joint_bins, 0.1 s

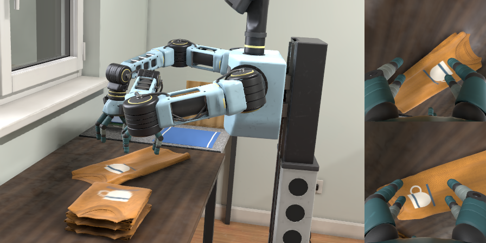R joints 96 32 -104 92 -87 76 19, 506 -106 101, 5 3 -100, -75 -66 -6, 79, tips 18 -48 131, 19 48 131, -19 48 131, -19 -48 131. L joints 75 24 -81 113 -106 98 106, 385 23 110, 7 0 -100, 94 33 6, 80, tips 18 48 131, 19 -48 131, -19 -48 131, -19 48 131. Torso joints 650. Base. Camera 102 1545 602, 10 -96 -25, -99 -12 6

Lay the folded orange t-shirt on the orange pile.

127 129 127 129 127 129 122 182 128 128 128 128 128 128 128 128 128 128 128 128 127 122 128 122 128 129 142 184 128 128 128 128 128 128 128 128 128 128 128 128 128 128 128 128
